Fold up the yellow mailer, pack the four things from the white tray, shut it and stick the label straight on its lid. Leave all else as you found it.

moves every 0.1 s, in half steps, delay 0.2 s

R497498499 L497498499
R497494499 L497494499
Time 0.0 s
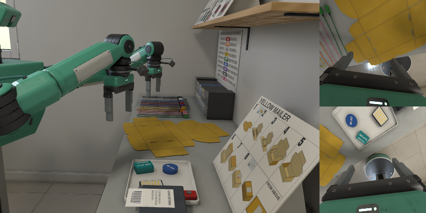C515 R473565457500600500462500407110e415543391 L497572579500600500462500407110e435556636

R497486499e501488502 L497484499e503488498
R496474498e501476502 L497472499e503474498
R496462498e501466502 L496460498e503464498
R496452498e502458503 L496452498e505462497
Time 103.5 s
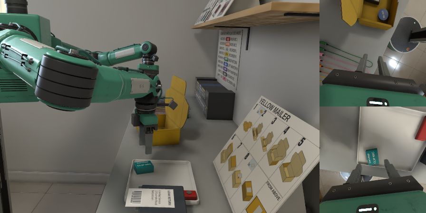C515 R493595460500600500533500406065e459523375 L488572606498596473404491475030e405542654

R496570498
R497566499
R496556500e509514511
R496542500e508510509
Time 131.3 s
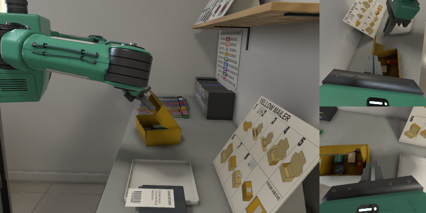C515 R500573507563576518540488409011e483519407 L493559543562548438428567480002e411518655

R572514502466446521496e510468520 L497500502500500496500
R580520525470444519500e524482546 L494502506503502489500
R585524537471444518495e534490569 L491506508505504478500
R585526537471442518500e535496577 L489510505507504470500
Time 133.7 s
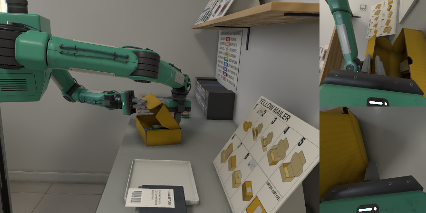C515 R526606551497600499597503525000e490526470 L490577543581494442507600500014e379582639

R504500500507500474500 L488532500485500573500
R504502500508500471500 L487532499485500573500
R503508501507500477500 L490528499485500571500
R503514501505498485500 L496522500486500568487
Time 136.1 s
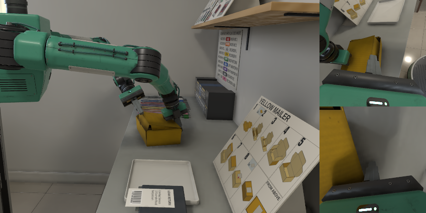C515 R532612553533594509590465525000e491524465 L487587542549561438414545476000e417520652

R517412478502502496500e506448472 L506538498517492515500e540484470
R514392463502502496514 L499532498512494511500e531488474
R495412428501502494507 L499518498507496507500
R474446391500504493503 L497512499506498506500
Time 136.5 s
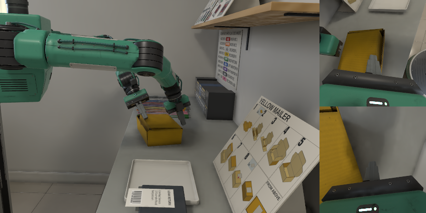C515 R535596549536593510590463524006e492514458 L491594542546573449411539476000e425516645

R461472371500506493500 L500494500509496511500
R456478367502506492506 L503472505515494516500
R454484371501506490500e476476380 L509458525522492524500
R452482372501508490504 L512456549529492531500
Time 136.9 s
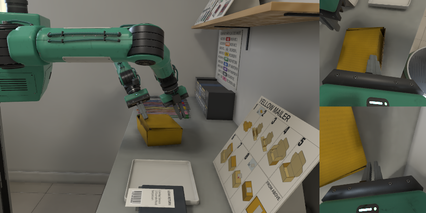C515 R530588528541591509588458521011e492508440 L491593543542578454409535475000e428512643

R448482372499508491500 L515464573535492537500
R446480369499506491503 L517470586538494538500
R448482365499506491500 L517474586537494536500
R450484364500508493504e423500371 L517476579533494534500e521472466
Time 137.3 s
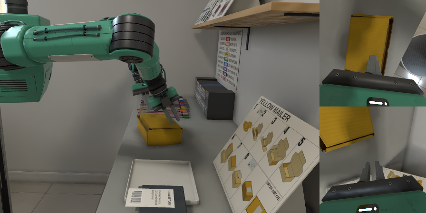C515 R519583498549587508585451516018e483503406 L495585557522595478404516476000e432491635

R450488364502508492500e409506375 L514478564527494528500
R452492367501506490504e396514376 L510480546520496520500
R453498369499506491500e383524382 L503488527512498511500
R454500371499508491504e371528392
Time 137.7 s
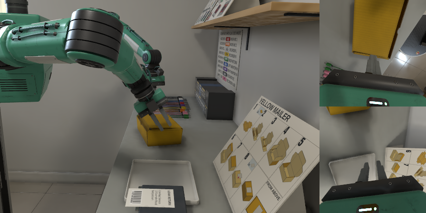C515 R510581473554584507583446512026e469504386 L498581570504600496403503474000e434487631

R453504373501508490500e353540401 L498500504
R452510374501506490503e334546413
R451510373501506490500
R452502372501506490504
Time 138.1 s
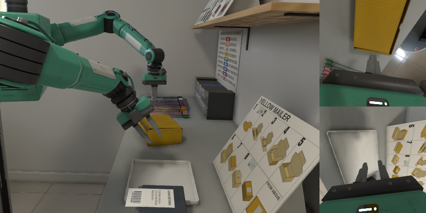C515 R501581445560580505580440507033e441510361 L498580572500600500404500474000e436485629

R452504372499508491500
R453508373501508490503e315522491
R454512378501506490500e331514510
R457514387501506490500e357500517
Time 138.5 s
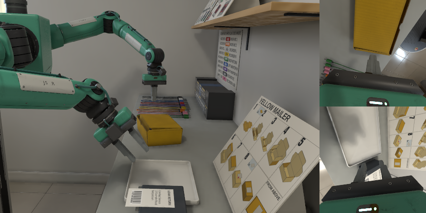C515 R491583418565576502575434504040e400518350 L498580572500600500404500474000e435486629

R463510407500506493500e401488520
R472504430500504496500e429484514
R484498463
R493498488499502498505
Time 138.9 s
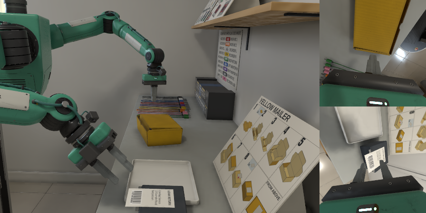C515 R483586396570571500571430500040e369519352 L498580572500600500404500474000e435486629

R498498501
R498498501500500500500
R498498501500500500497
hold
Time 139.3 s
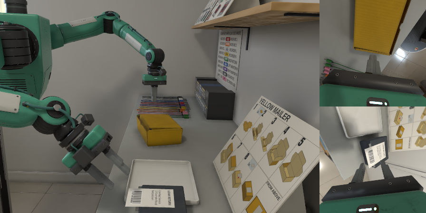C515 R482586393571571500571429500045e364518354 L498580572500600500404500474000e436486629

hold
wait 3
L499500503
hold
hold
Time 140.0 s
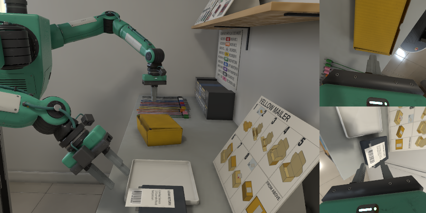C515 R482586393571571500571429500042e364518353 L498580572500600500404500474000e436486629

L497498502
hold
R499500503 L496500498
R507510503 L491510475
R515524502 L486520447
R524534501 L477530422
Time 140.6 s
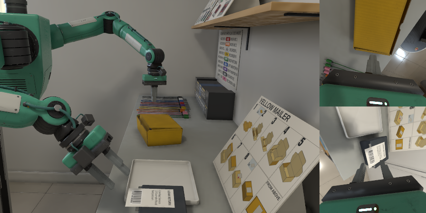C515 R482586393571571500571429500042e364518353 L498580571500600500404500474000e436486629

R526538500 L471538409e540512444
R524530504 L470546410e541518441
R517522504500500500495 L473548423e538522443
R507510503 L484544449
